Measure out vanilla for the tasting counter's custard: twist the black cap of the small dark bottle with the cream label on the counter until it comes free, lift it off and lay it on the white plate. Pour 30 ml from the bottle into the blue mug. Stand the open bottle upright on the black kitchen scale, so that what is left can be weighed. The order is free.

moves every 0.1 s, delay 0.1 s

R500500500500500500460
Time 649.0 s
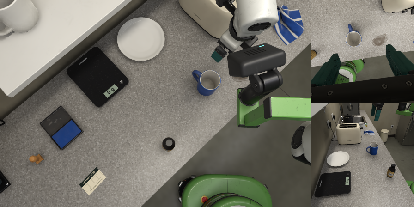C577 R553688335500599513570491571094e632648345

R494509499499503500460
R485524499498507501460
R475539496496511501500
R469549493495515502500
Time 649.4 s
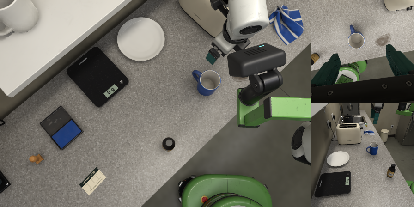C577 R550693335500599512573492568094e629649347

R465552486495518502460
R465550478495520502460e460524512
R467544467496521501460
R469538457497523501460
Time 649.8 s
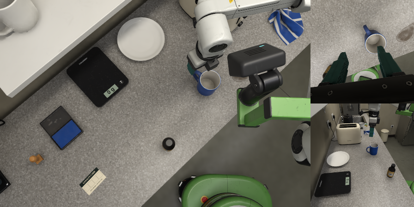C577 R536714329500600505588498548061e615658352

R473529448498523501460
R478521442498523501467
R482512438498522501500
R485506436499521500500
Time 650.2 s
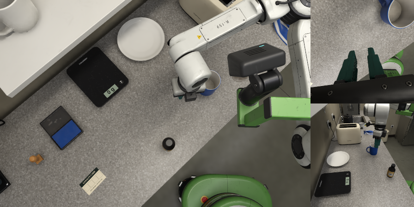C577 R524728305500600501599500513020e594661352

R487503436499521500500e445493481
R488502436500520500500e444494477
R490501442500518500500
R491500451500515500500
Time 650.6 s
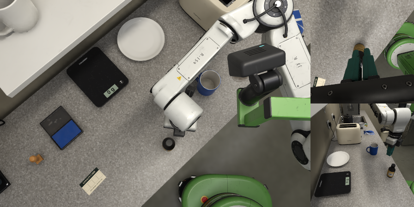C577 R518730279500600501599500484010e571658344

R494500468499511501500
R497500486
hold
hold
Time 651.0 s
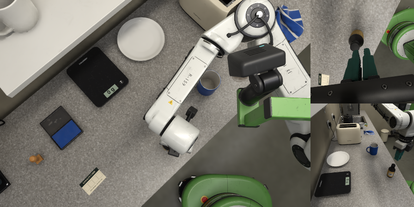C577 R516730267500600500596500472010e558656337

hold
R500501500
R495507501
R490514503
R489517503
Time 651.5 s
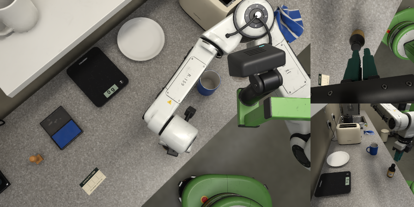C577 R516731268500600500596500472010e558657337

R492516502
R495515501
R498514501
R500513500
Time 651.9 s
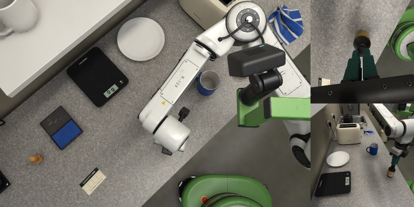C577 R512739269500600500596500472010e556661337

R501511500
R501511500
R502514500
R502515500500499499500
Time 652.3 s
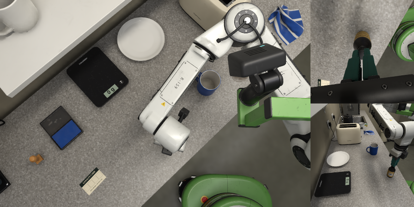C577 R512741269499600500596501472010e555663337

R502516500500497499500
R502517500500494499500
R502517500500490499500
R502518501500486499500
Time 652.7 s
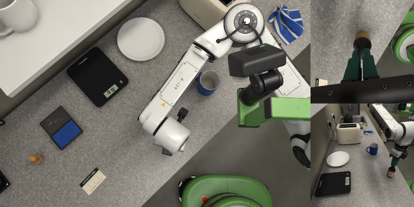C577 R512741269499600500597501475010e555663336

R502518501500485499500
R502518501500484499500
R502518501500482499500
R502517501500481500500
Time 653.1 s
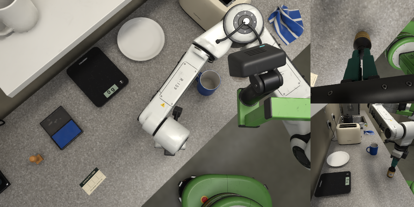C577 R512741268500600500600500497010e554663336

R502516501500480500500
R502515501500480499500
R502513501500482499500
R502513501500489499500
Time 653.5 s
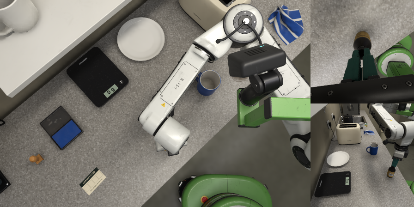C577 R512740268499600500597501524010e555664337

hold
hold
R502513500500488499500
R502512500500474499500
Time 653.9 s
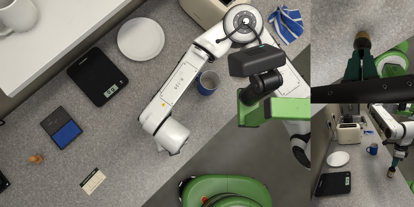C577 R512740268499600500595501531010e555665337

R502512500500461499500
R502512500500451499500
R501512500500446499500
R501512500500445499500
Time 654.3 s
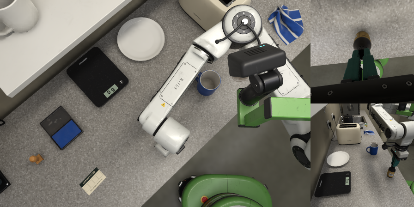C577 R512740268500600500561500579010e554666337

R502512500499445500500
R502512500499445500500
R501511500500445499500
R501511500500445499500
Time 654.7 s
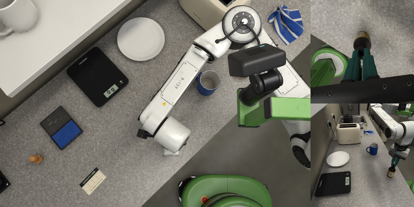C577 R512740268499600500488500599010e555668338

R501511500500445499500
R501511500500445500500
R501511499500445500500
R501511499499445499500
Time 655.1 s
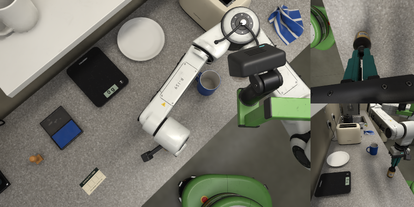C577 R512740269499600501421499562010e555670338

R501511499500445499500
R501511500500445499500
R502511500500445499500
R501510500499445499500
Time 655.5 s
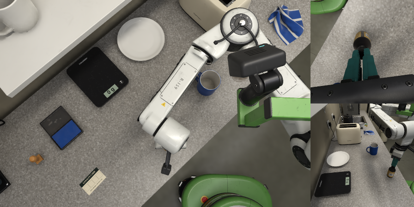C577 R512740268500600501401500488010e554672338

R501510499499445499500
R502510499500445499500
R502510499500445500500
R502510500500444499500
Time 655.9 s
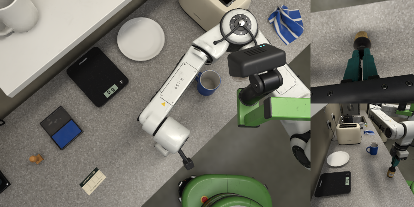C577 R512740268499600501438500421010e554673338

R501510500500445499500
R501509500500447499500
R502508500499457499500
R502506500500469499500
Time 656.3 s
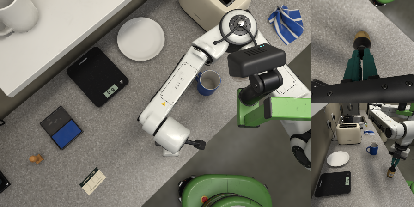C577 R512740268499600500509500400010e554674339

R501506500500484499500
R501506500500494499500
hold
hold
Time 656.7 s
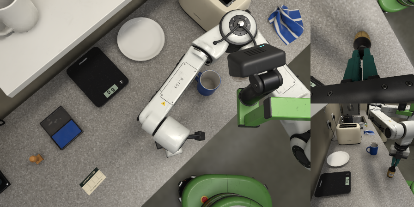C577 R512740268500600500529500404010e554675339

R501492500498505501500
R501480500496513503506
R500480499492528505500
R500491499487540506510e526509517
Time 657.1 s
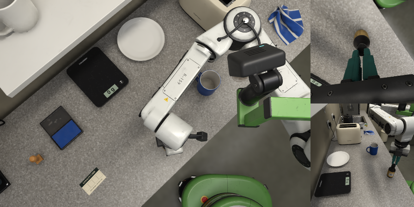C577 R512735268497600496516497401010e557673340

R500498500483546506500e532519520
R500499500481547505510
R500499500480547502500
R500499500478546500505
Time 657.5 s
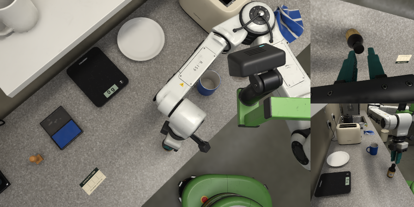C577 R512733268481596479454473416025e569679347

R500498499475544498500
R500498500473543497505
R500498500472542494500
R501498500470540492504e536540503
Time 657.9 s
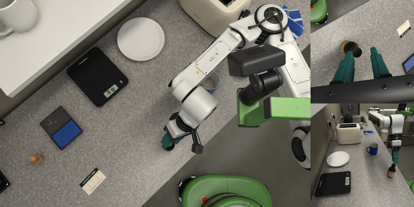C577 R512733268467588465418455465035e583690352

R500497500468539491500
R501497500467537489505
R501497500467533488500
R500499500468529488500
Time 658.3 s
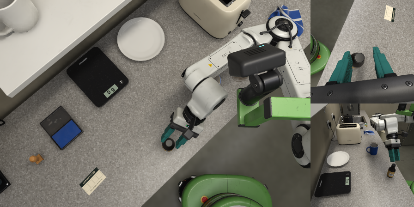C577 R512731268452571449414472541044e598706353

R499506498475521490500
R497514496484513493500
R495520495493506497500
R495520495498502499504
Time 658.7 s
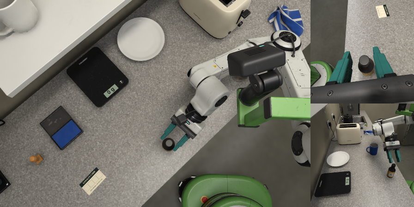C577 R511735268445560442427500568044e608720348

R497513497
R499505499
hold
R500500500500500500504
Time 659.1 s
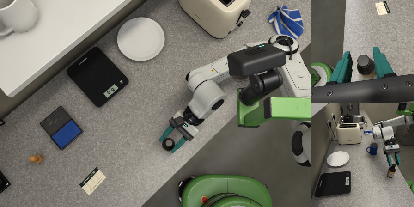C577 R510740266445560442427500569044e608724346

R500500500500500500497
hold
hold
hold
hold
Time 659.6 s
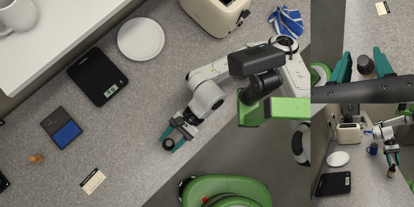C577 R510740266445560442427500569045e608724346

hold
R501500500500500500466
hold
hold
hold
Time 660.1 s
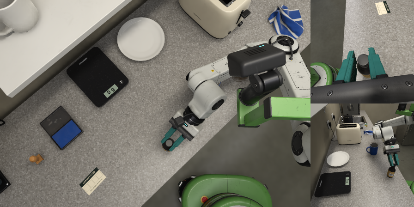C577 R510740267445560442427500569024e608724346

hold
hold
R500497500
R500492500
R500486499
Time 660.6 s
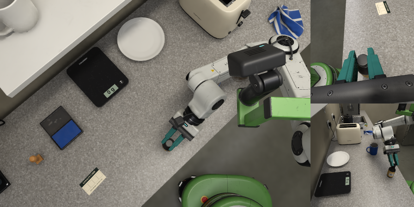C577 R510739267445560442427500569023e608724346

R500483499
R500482500
R500483500
R500487500500500501500
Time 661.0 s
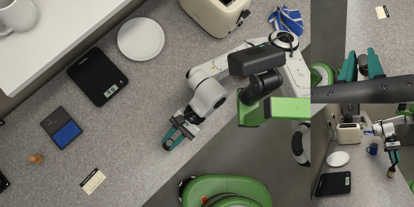C577 R510733267445560442427500569023e605720348

hold
R500498500
hold
hold
R496500515500505500500
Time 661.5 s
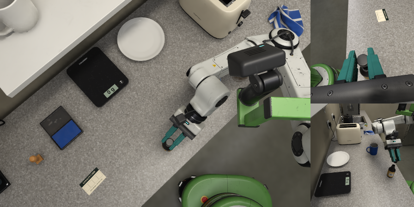C577 R510730267445560442427500569023e605718349

R492500532500511500500
R489501548500517500500
R487504557500521500500
R486507563500523500500
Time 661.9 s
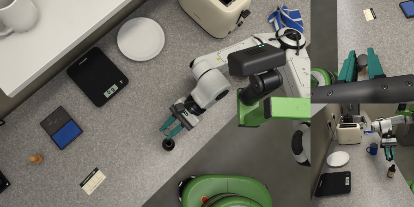C577 R507730278437560450438500578023e611718349

R485509565500523500500e521504496
R485512566500523500500e516506495
R486516566501523500500e512507495
R487519565501523500500
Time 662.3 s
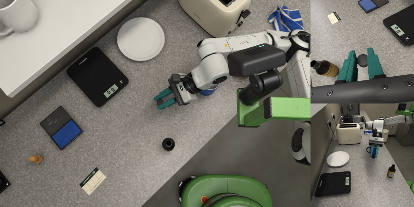C577 R502733302426560470462500593023e621719348

R488521564500523500500
R488522564500523500500
R488523564501523500500
R488523563501523500500
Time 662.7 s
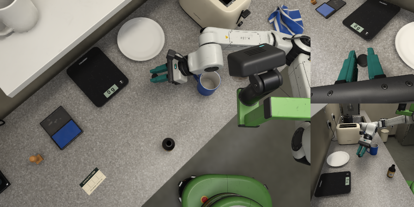C577 R496742333420560498499501600023e623723346

R489523563500523500500
R489522560500522500500
R490520556501520500500
R492516545501516500500
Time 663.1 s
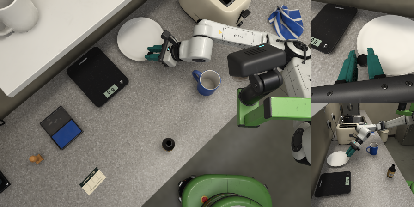C577 R491752359424560524530501595023e618728344

R495512533500512500500
R497507517500507500500
R498502505
hold
